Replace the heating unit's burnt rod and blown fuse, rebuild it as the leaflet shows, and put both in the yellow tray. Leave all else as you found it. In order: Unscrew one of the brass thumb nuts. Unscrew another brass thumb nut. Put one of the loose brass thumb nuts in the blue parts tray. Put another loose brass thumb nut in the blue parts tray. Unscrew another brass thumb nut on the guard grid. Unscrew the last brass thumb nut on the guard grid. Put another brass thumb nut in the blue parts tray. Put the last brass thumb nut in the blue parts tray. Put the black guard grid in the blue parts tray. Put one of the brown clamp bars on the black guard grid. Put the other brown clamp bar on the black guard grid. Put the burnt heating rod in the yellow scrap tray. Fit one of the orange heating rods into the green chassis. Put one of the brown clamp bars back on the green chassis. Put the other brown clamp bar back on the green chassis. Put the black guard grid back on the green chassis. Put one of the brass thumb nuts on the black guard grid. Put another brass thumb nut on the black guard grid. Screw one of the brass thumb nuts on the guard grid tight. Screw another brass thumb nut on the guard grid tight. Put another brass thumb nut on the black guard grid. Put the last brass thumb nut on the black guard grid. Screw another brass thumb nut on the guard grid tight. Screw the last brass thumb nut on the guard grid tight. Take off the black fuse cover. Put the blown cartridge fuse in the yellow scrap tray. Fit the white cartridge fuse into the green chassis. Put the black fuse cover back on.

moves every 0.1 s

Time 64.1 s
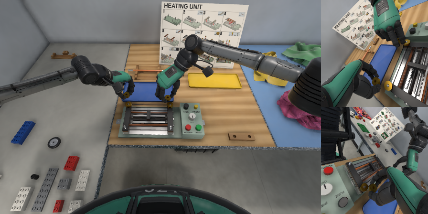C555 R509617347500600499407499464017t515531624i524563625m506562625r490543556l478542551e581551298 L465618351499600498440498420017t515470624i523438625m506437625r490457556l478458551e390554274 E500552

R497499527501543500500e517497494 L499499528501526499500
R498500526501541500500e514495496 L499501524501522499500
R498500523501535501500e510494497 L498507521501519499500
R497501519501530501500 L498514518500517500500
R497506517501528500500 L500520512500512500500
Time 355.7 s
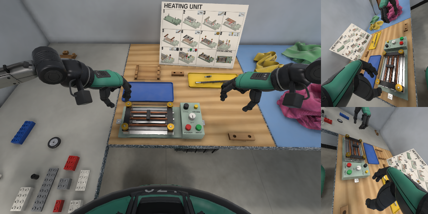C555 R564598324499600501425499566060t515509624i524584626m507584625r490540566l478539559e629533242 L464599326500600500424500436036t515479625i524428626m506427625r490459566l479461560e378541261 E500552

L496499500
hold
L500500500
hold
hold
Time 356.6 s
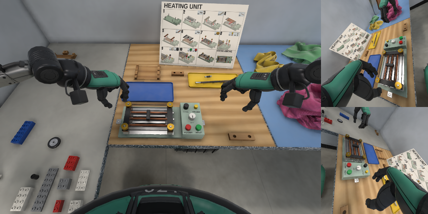C555 R564598324499600501424499566060t515509624i524584626m507584625r490540566l478539559e629533242 L463599326499600499423499436036t515479625i524428626m506427625r490459566l479461560e378540260 E500552

done
